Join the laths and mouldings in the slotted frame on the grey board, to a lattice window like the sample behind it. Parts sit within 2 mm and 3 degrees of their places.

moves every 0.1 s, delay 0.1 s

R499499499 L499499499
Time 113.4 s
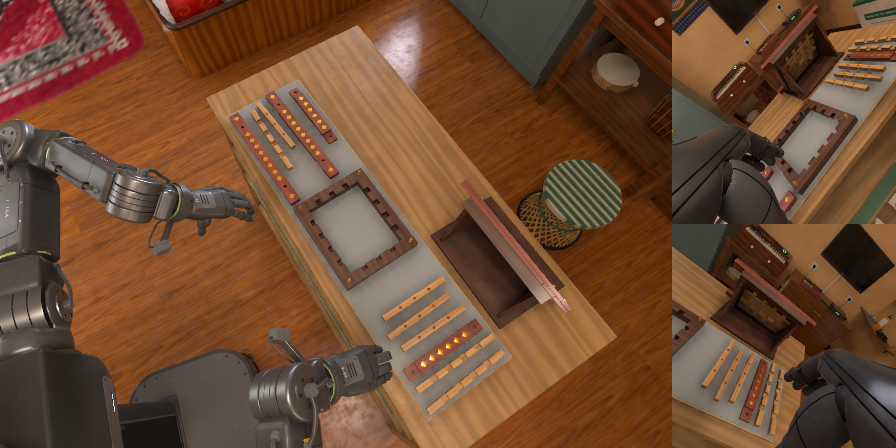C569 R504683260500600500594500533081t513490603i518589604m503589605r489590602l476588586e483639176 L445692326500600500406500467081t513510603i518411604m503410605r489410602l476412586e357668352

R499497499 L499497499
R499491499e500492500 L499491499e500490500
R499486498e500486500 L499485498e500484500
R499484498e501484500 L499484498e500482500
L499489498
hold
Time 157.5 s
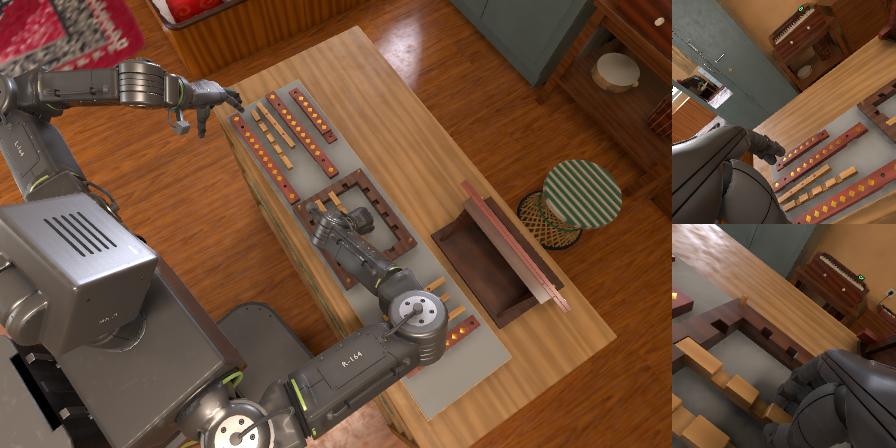C569 R509752348491599510583502556011t512527605i519551605m504550603r492534556l482533550e530675273 L438687383500600500426500433081t513511603i520411604m505410605r492467557l482468552e348664374

Rt499500500i500499500m500499500
Rt500499500i500501500m500501500
Rt500498500i500502500m500502500 Lr500500499
Rt500497500i500503500m500503500
Rt500497500i500503500m500503500
Rt500496500
Ri501502500m501502501
Rt501499500m501501502
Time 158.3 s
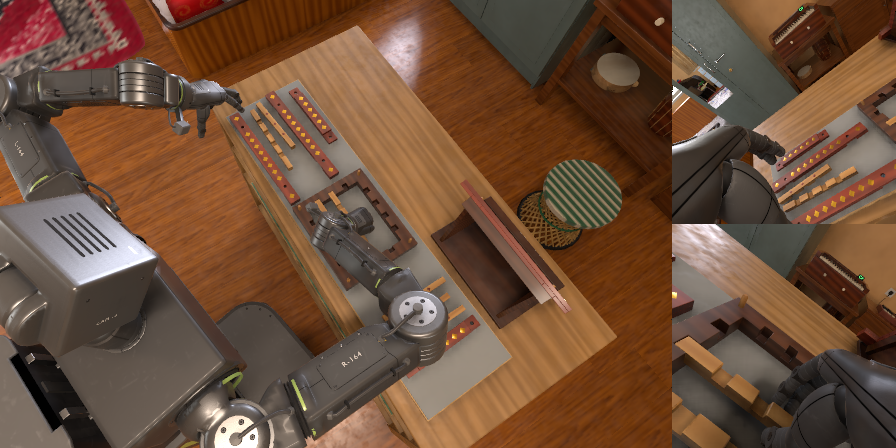C569 R509752348491599510583502556019t512523605i519554605m503554603r492534556l482533550e530675273 L438687383500600500426500433081t513511603i520411604m505410605r492467556l483468551e348664374

Rm501502502
R499499498i500501501m501501501
Re499496503
R499497498
R499493498
R499486498499500498500
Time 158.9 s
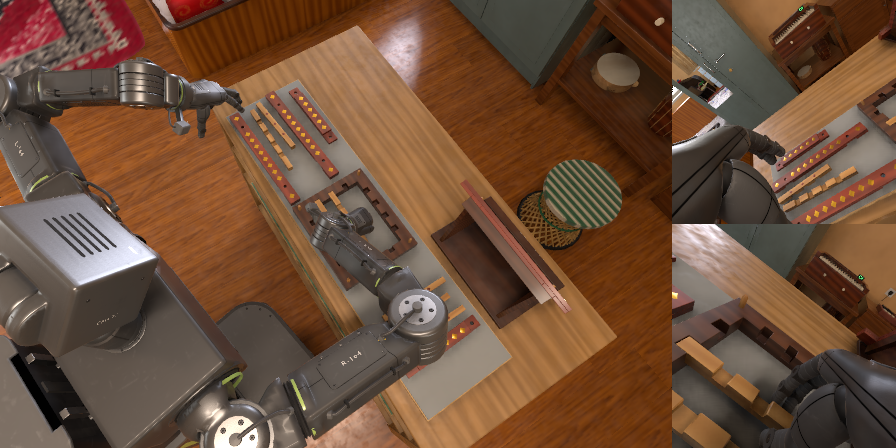C569 R509752348491599510583502556022t513522605i519556606m505556605r492534556l482533550e530674273 L438687383500600500426500433081t513511603i520411604m505410605r492467556l483468551e348664374

R499477498497500497500
R503466493495495495500
R512456484493487493500
R523455469493476493500e519456462
R533462453495466495500e526458434
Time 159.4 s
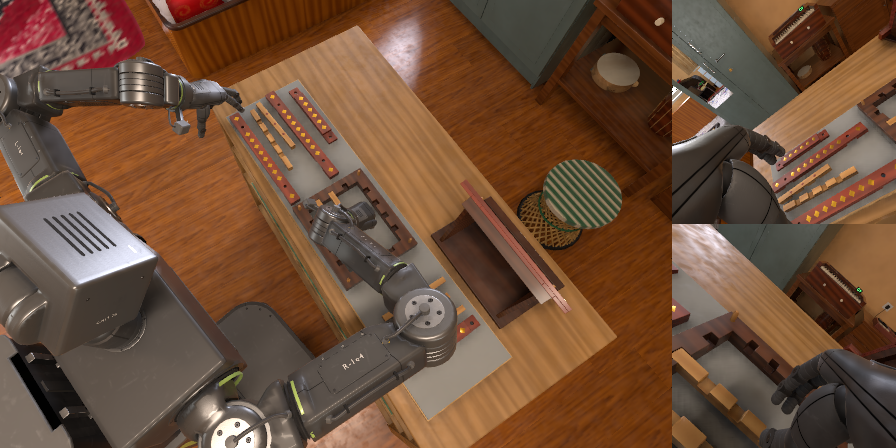C569 R511740345497600504578500563022t513522605i519556606m505556605r492534556l482533550e532666271 L438687383500600500426500433081t513511603i520411604m505410605r492467556l483468551e348664374

R537472443497459497500e525464415
R537480439499455499500e518476407
R535486440499455500500e509488409
R533488444500457501500e501495417
R532489447500460501500e495496428
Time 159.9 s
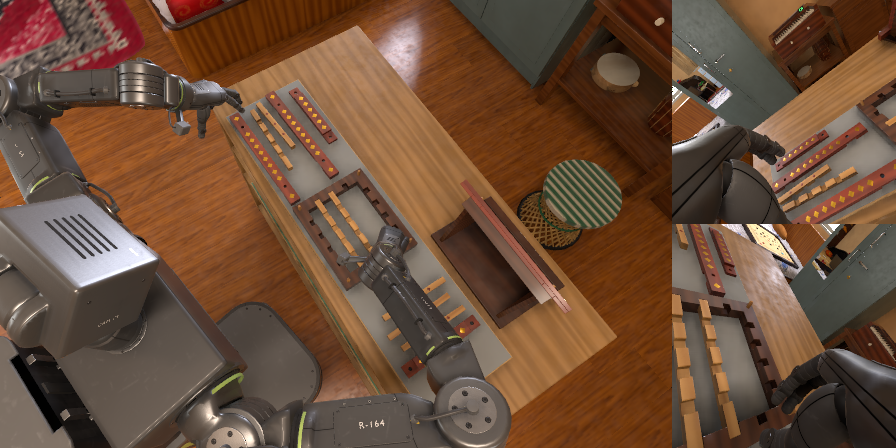C569 R526730322501600499530501595022t513522605i519556606m505556605r492534556l482533550e541653239 L438687382500600500426500433081t513511603i520411604m505410605r492467556l483468551e348664374

R531489449501462501500e492502438
R531489451501464500500e490511443
R530488451501464501500e489522449
R530489449501463501500
R526489454501466501500
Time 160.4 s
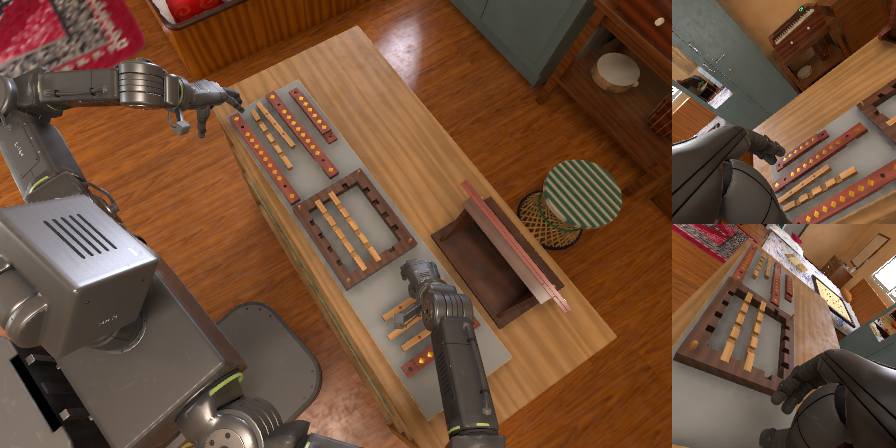C569 R539726301501600499477502597022t513522605i519556606m505556605r492534556l482533550e538655212 L438687382500600500426500433081t513511603i520411604m505410605r492467556l483468551e348664374

R521491463501472501500
R514494476501482501500
R507497487
hold
R500500498500499500500
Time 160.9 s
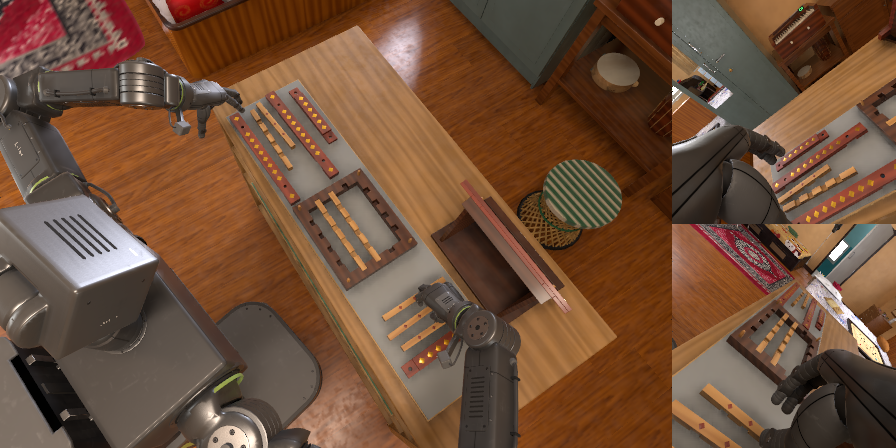C569 R546723289500600501448499585022t513522605i519556606m505556605r492534556l482533550e535660204 L438687382500600500426500433081t513511603i520411604m505410605r492467556l483468551e348664374

hold
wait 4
L500500500500501500500
L501500500500502500500
L502500501500503501500
L502500503500504501500
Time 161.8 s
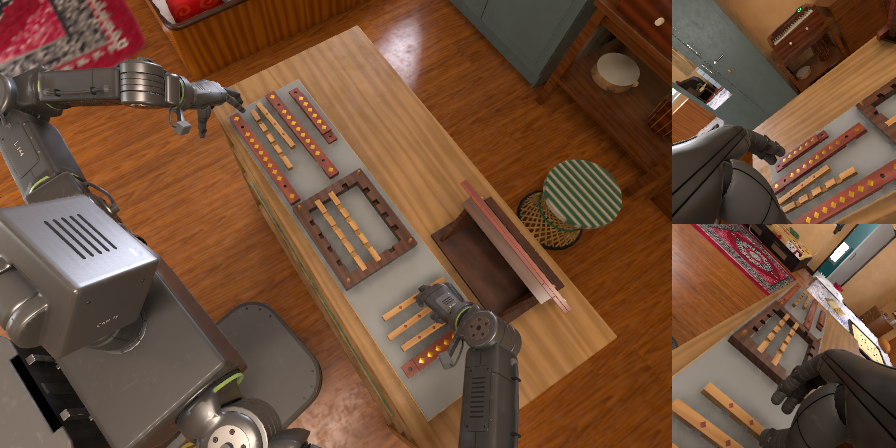C569 R546723289500600501447499585022t513522605i519556606m505556605r492534556l482533550e535660204 L439687383500600500425500434081t513511603i520411604m505410605r492467556l483468551e348664374

L502500504501505501500
L502500506501505501500
L501500507501505501500
L499501509501505501500e501502501
L498501511500505501500e504517503
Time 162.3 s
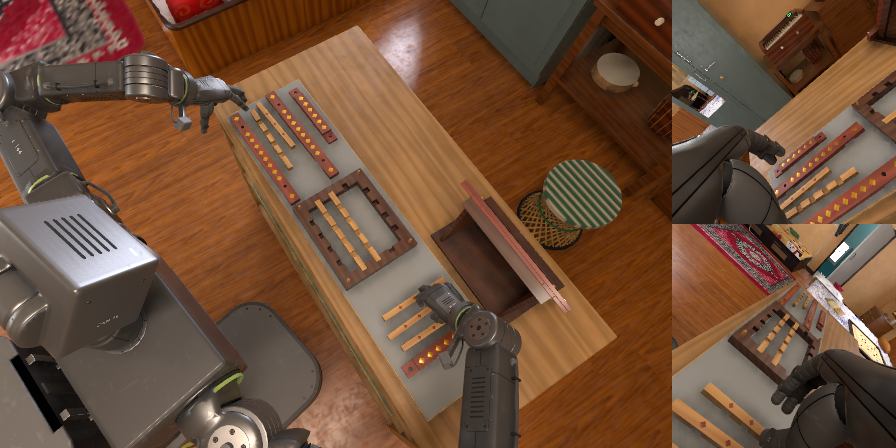C569 R546723289500600501447499585022t513522605i519556606m505556605r492534556l482533550e535660204 L440688385498600501420499439081t513511603i520411604m505410605r492467556l483468551e348661374

L496501512500504501500e492473492
L495501513500503500500e490475492
R500499499 L491501514501502500500e488482491
L491501513500501498500e491504494
L492502513e493506496
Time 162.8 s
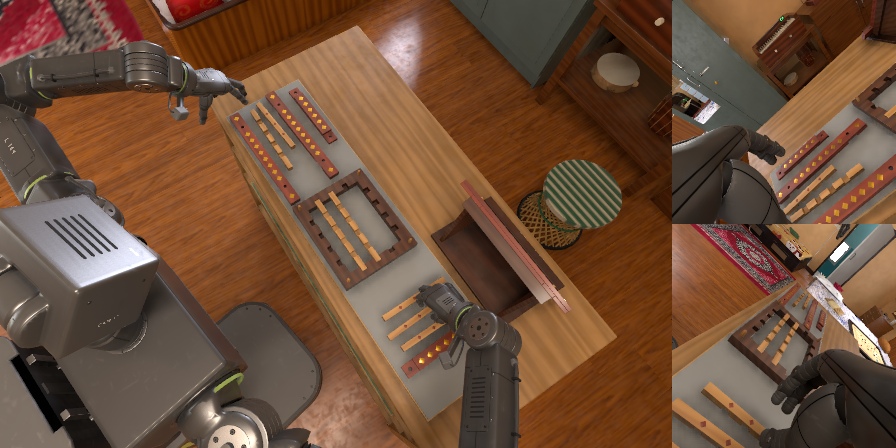C569 R546723289500600501447499585022t513522605i519556606m505556605r492534556l482533550e535660204 L438688390497600501417498444081t513511603i520411604m505410605r492467556l483468551e346656372

L492503512499501498500e494504496
L493503510e495504497
L494502507e496504498
L496501505500500499500e498504500
L497501503
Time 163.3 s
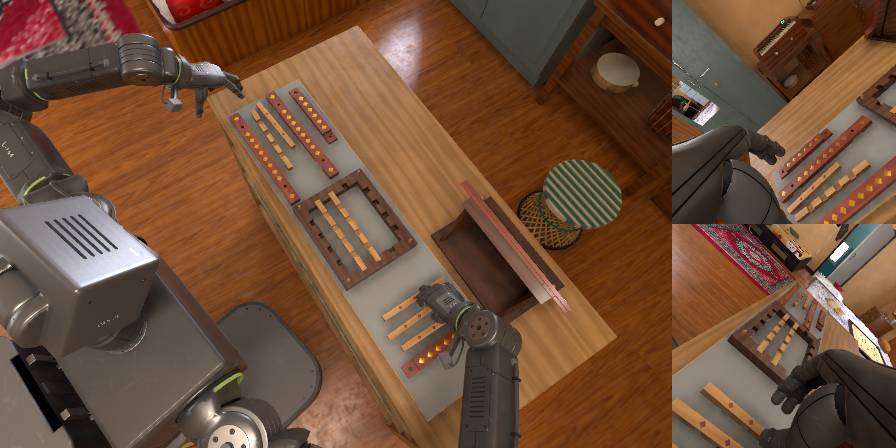C569 R546723289500600501447499585022t513522605i519556606m505556605r492534556l482533550e535661204 L436690395499600500417499445081t513511603i520411604m505410605r492467556l483468551e343658370

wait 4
R499499499
hold
L499499498
hold
hold
hold
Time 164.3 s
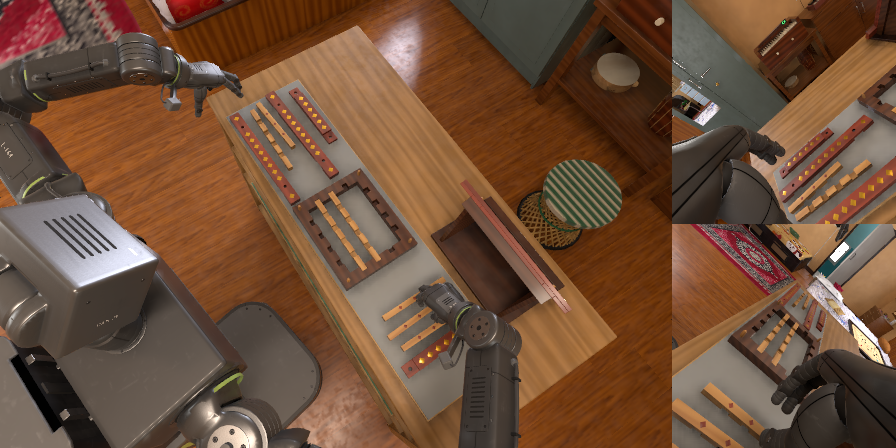C569 R546723289500600501447499585022t513522605i519556606m505556605r492534556l482533550e535660204 L435690396500600500417500445081t513511603i520411604m505410605r492467556l483468551e342659369

L503509503501500499500t500497501i500505501m500503500
L508521508501501498500t500492501i500511501m500508500
L514539515502501496500t500488501i500514501m500512500
L519553521503501495500t500489500i500512500m500512500
L523564526504500494500t500489500i500511500m500512500
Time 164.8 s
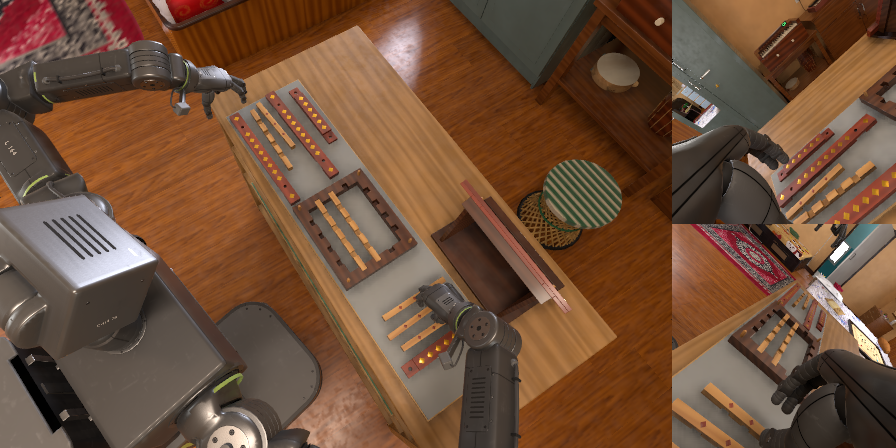C569 R546723289500600501447499585022t513522605i519556606m505556605r492534556l482533550e535660204 L438698399502600501416503446067t513501605i520424606m505420605r492467556l483468551e343659370

L526570528504501494500t500488500i500511500m500512500
L525573527504501493500t500486500i500511500m500512500
L523573525504501493500t500488500i500512500m500512500
L520573520503500491500t500490500i500511500m500512500
L516570516502500490500t500491500i500506500m500505500
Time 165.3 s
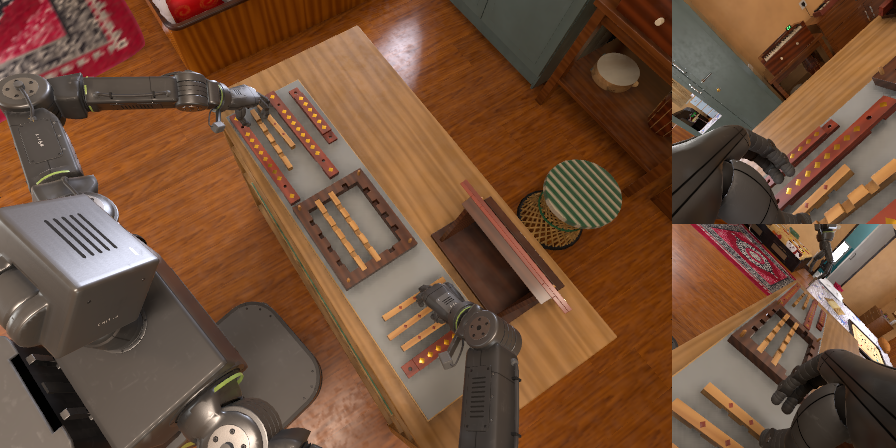C569 R546723289500600501447499585022t513522605i519556606m505556605r492534556l482533550e535660204 L449727411511599505416512447031t513483605i520441606m505438605r492467556l483468551e352668377

L509558509501500490500t500497500i500503500m500505500
L504544504500500492500t500496500i500501500m500503500
L500525500t500498499i500503499m500503499l500500499
L499512499t500492498i500505499m500504499r500500498l500500498
Lt500499500i500501500m500501500r500499500l500499500
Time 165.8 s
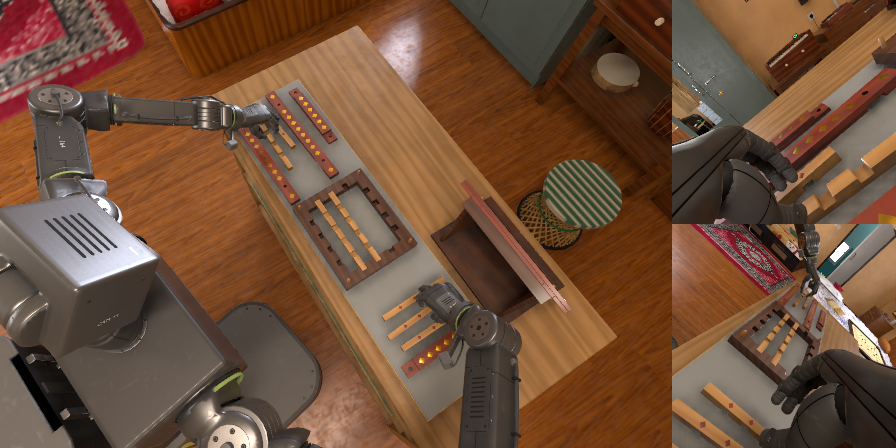C569 R546723289500600501447499585022t513522605i519556606m505556605r492534556l482533550e535660204 L453747414522597506418522447017t513476604i520447605m505446605r492467556l482468550e359678379

Lt500496500i500501500m500502500r499499499l500499500
Lt500502501i500497500m500499500r499500501l500500501
Li500498500m500499500
L499502500499500501500r500500501
L498507500497500504500
L498510500496501506500
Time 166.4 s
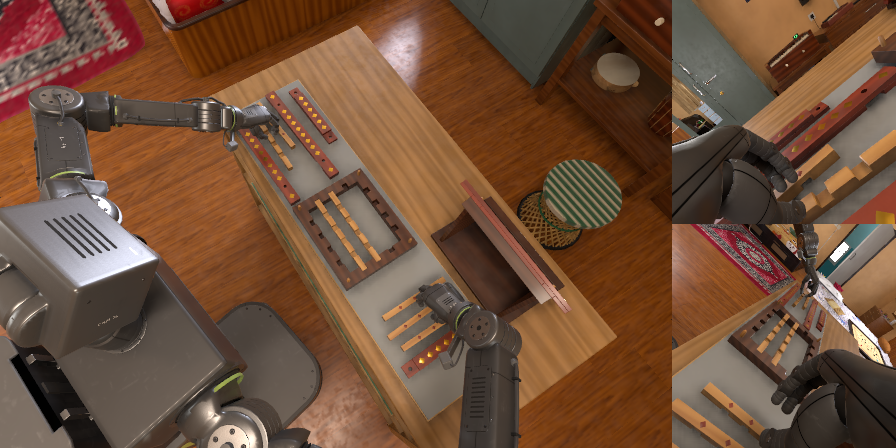C569 R546723289500600501447499585022t513522605i519556606m505556605r492534556l482533550e535660204 L453748414522597506418522447016t513475604i520446605m505446605r491467555l482467550e359679379

L498511499e508500504
L499509498e506500503
L499507498
L499506498
L499506499
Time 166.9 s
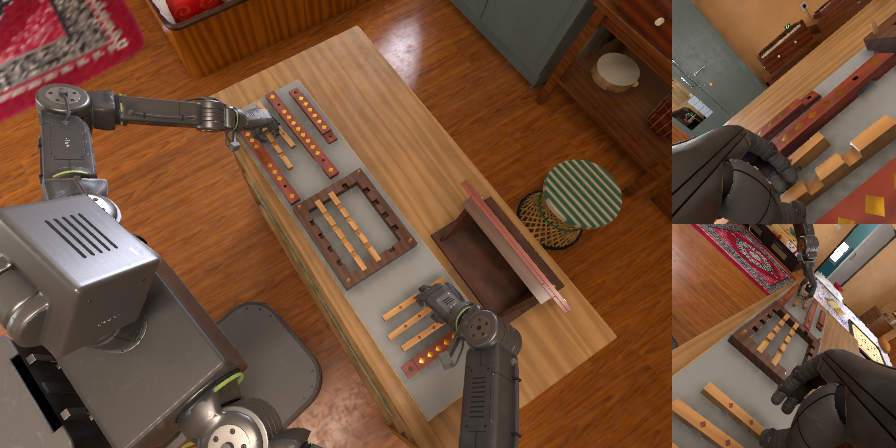C569 R546723289500600501447499585022t513522605i519556606m505556605r492534556l482533550e535660204 L452752414517599502417515447016t513475604i520446605m505446605r492466556l482467550e361679380

L499505499
hold
hold
L500500499
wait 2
Li499504499m499504498
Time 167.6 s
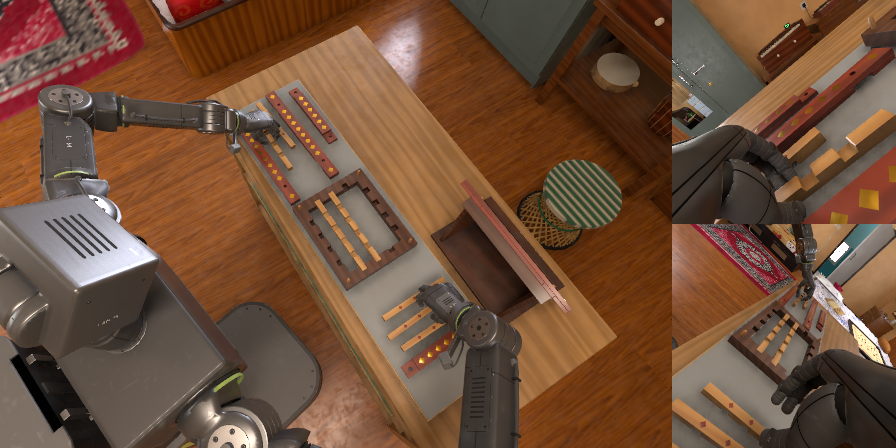C569 R546723289500600501447499585022t513522605i519556606m505556605r492534556l482533550e535660204 L452754414517599502417515447016t513475604i520446605m505446605r492466556l482467550e362680380

Lt500496500
Lt500495500i499504499
Li499504498m499504498
hold
Li499504499m499504498
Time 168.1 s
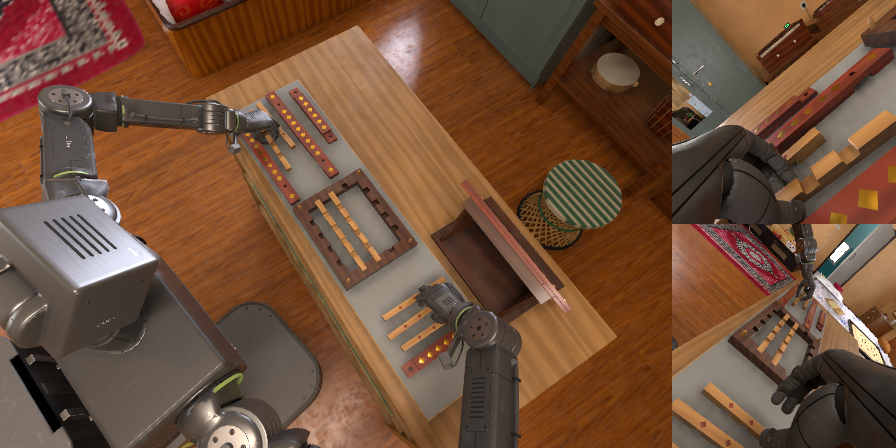C569 R546723289500600501447499585022t513522605i519556606m505556605r492534556l482533550e535660204 L452754414517599502417515447012t512474605i519450604m504449603r492466556l482467550e362680380

Li499504499m500504498
Lm500504498
hold
hold
L499488500500500503500
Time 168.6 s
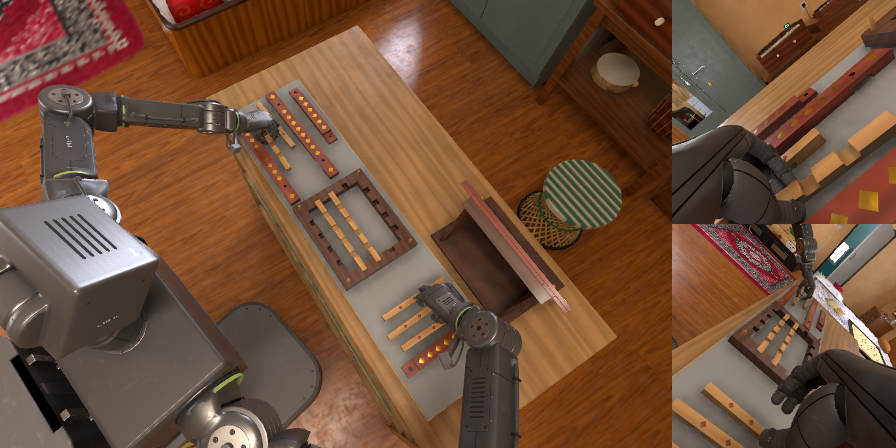C569 R546723289500600501447499585022t513522605i519556606m505556605r492534556l482533550e535660204 L452754414517599502417515447010t512474605i518452604m503451602r492466556l482467550e362680380

L500475500500500507500
L507457493499500511500m500502499
L517449483498501513500
L533457466498501511500
L548472453499500507500
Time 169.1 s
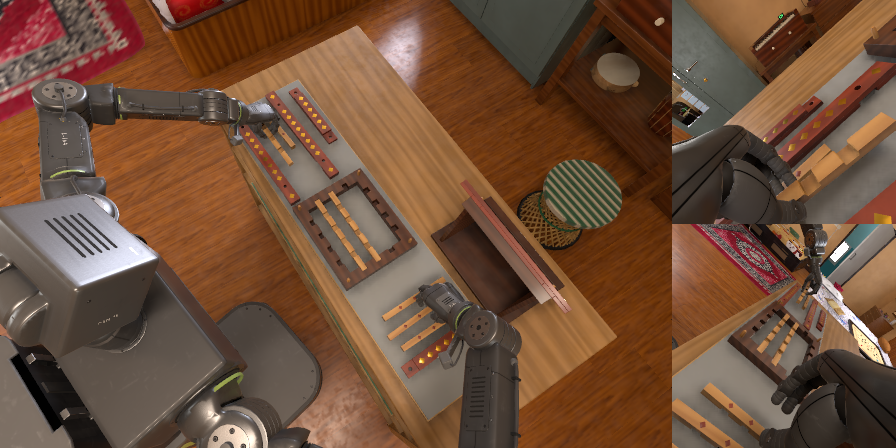C569 R546723289500600501447500585022t513522605i519556606m505556605r492534556l482533550e535660204 L454743412507600501416506447010t512475605i518452603m503452601r492466556l482467550e363676382

L559486444e551516513
L565493441
L564497440
L561498438500500500500
L559500439e569520497
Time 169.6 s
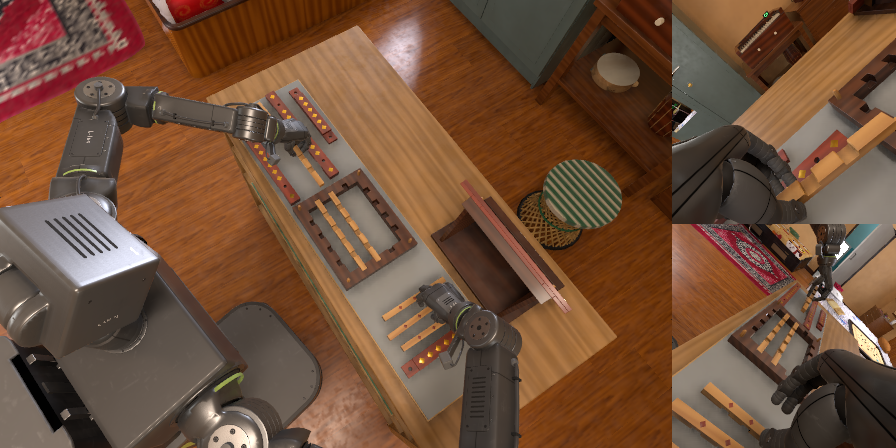C569 R546723289500600501447500585022t513522605i519556606m505556605r492534556l482533550e535660204 L477736391500600500416500446011t512475605i518452603m503452601r492466556l482467550e382682386

L560501439
L560501440
L560500441e576509480
L556502446e573495479
L549506453501499500500e565487479
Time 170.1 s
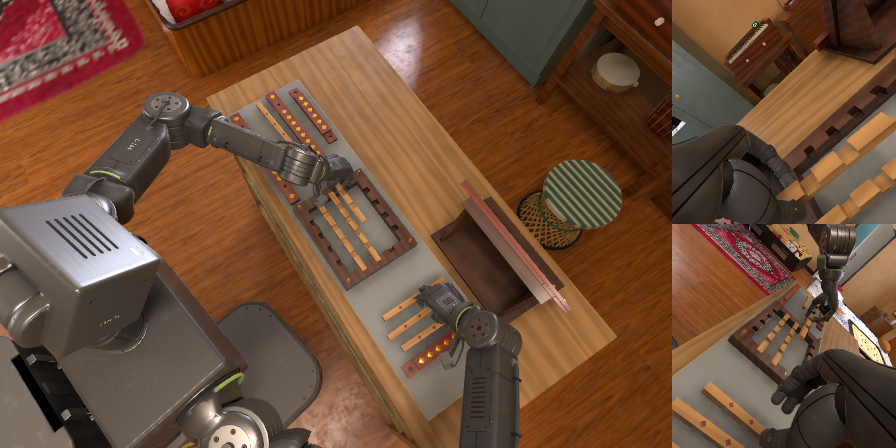C569 R546723289500600501447500585022t513522605i519556606m505556605r492534556l482533550e535660203 L503737366500600500416500446011t512475605i518452603m503452601r492466556l482467550e412690382

L535513467
L520519481502500500500
L508517493
hold
L499503500
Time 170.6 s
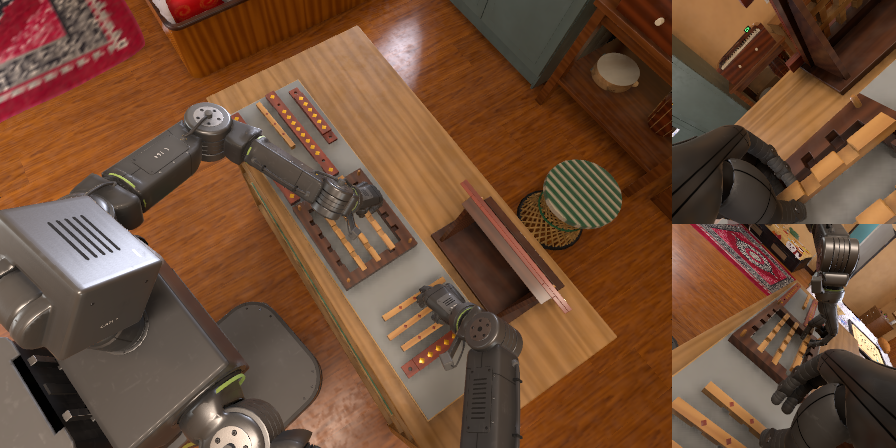C569 R546723289500600501447499585022t513522605i519556606m505556605r492534556l482533550e535660203 L518742352499600502416500446011t512475605i518452603m503452601r492466556l482467550e431688375

hold
hold
hold
hold
L498499501
hold
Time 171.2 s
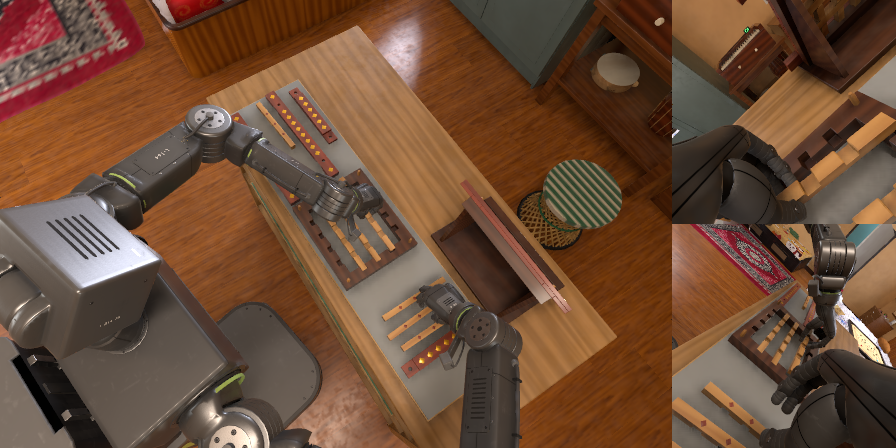C569 R546723289500600501447499585022t513522605i519556606m505556605r492534556l482533550e535660203 L518743352499600502416500446011t512475605i518452603m503452601r492466556l482467550e431689375

L498499501
hold
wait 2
L502504503495501502500
L504508506491503503500
L504510506491503503500
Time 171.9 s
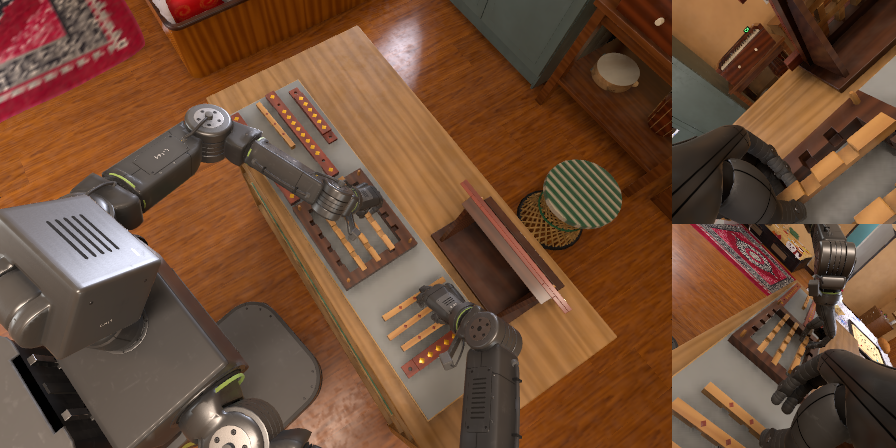C569 R546723289500600501447499585022t513522605i519556606m505556605r492534556l482533550e535660203 L518743353499600501416499446011t512475605i518452603m503452601r492466556l482467550e431689375

L501509504
L499506501
L497504499
L496502499
L496502499
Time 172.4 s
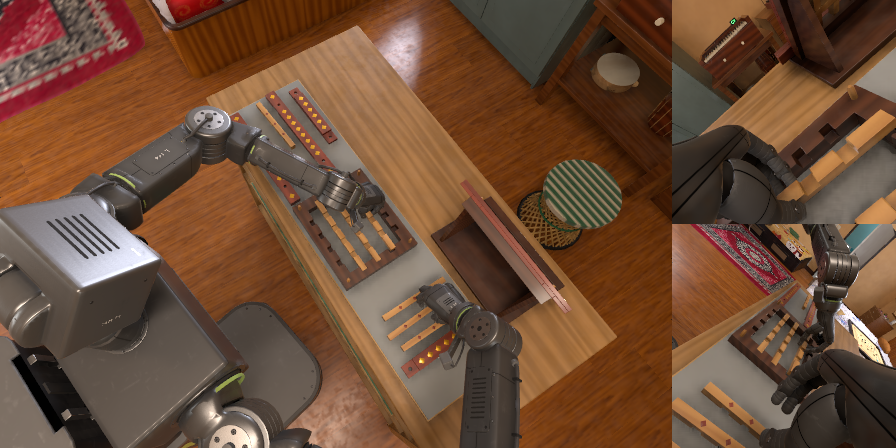C569 R546723289500600501447499585022t513522605i519556606m505556605r492534556l482533550e535660203 L519747354496600493414493449010t512475605i518452603m503452602r492466556l482467550e431690374

L499503500499500501500
L501504501498500502500
hold
hold
hold
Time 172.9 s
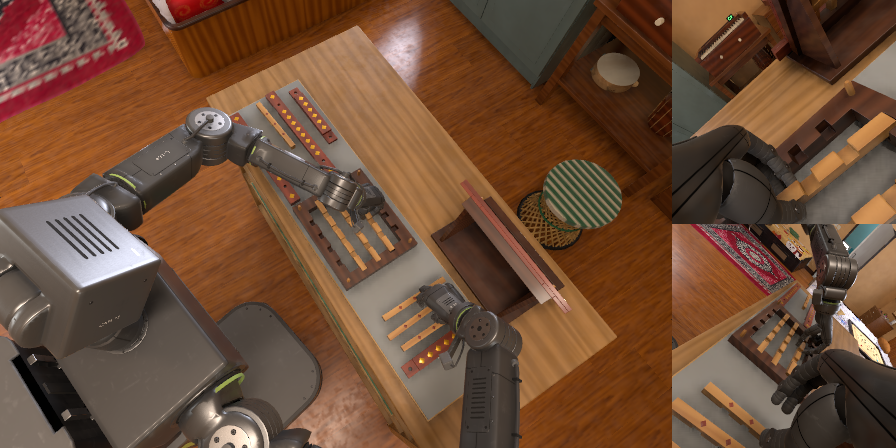C569 R546723289500600501447499585022t513522605i519556606m505556605r492534556l482533550e535660203 L519749354494599491414491449011t512475605i518452603m503452602r492466556l482467550e431691374

hold
L501500498500501498500
L502501496500502497500
L502502496499502497500
L500502497498500497500
L498501498497499498500
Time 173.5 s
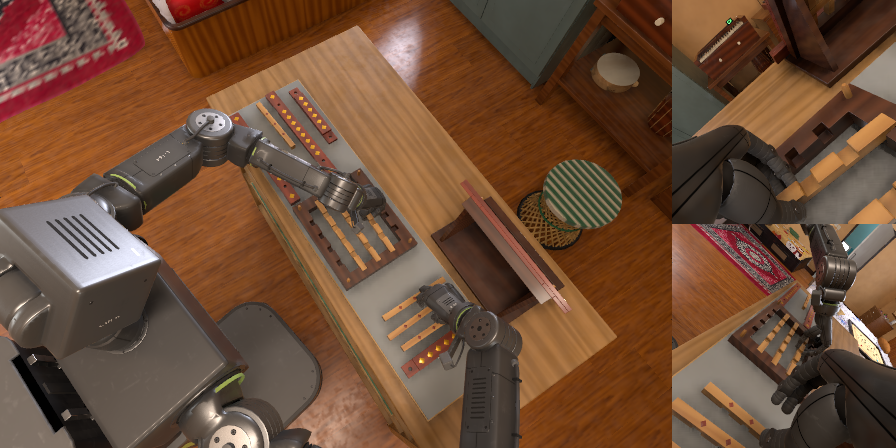C569 R546723289500600501447499585022t513522605i519556606m505556605r492534556l482533550e535660203 L520749353496600491413492450011t512475605i518452603m503452602r492466556l482467550e431691374

L497501498498497498500
L496501498499497499500
L496501498499497499500
L498501500498499501500
L500502501
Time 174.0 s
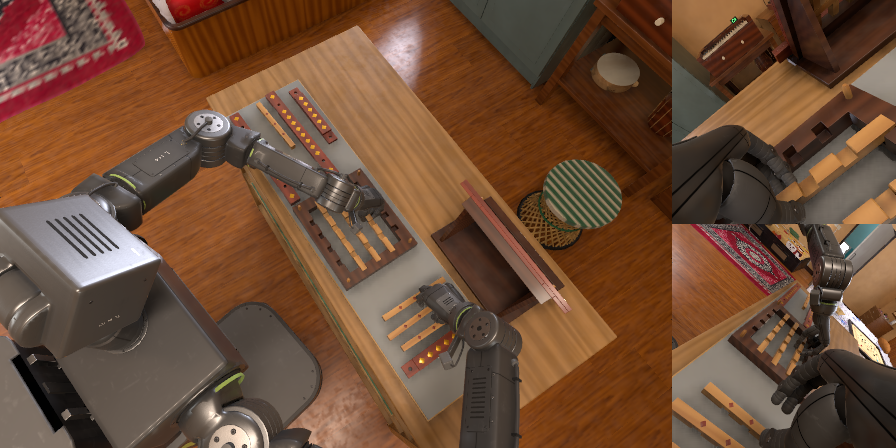C569 R546723289500600501447499585022t513522605i519556606m505556605r492534556l482533550e535660203 L519750353499599489415493448011t511475605i518452604m503452602r492466556l482467550e430693374

L500501501498501502500
hold
hold
hold
hold
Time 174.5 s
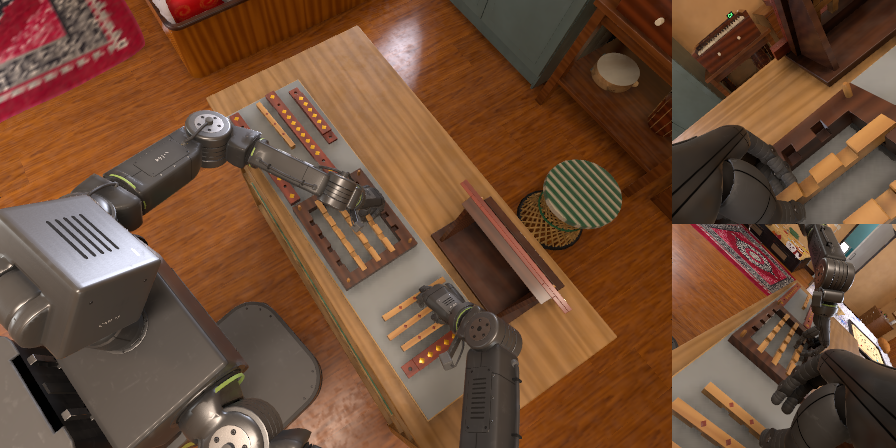C569 R546723289500600501447499585022t513522605i519556606m505556605r492534556l482533550e535660203 L519750353497599486415490449011t511475605i518452603m503452602r492466556l482467550e430693374

L499501500500500499500
L499504500499500499500
L498505500
L498505501499500499500
L498503500499500499500
hold
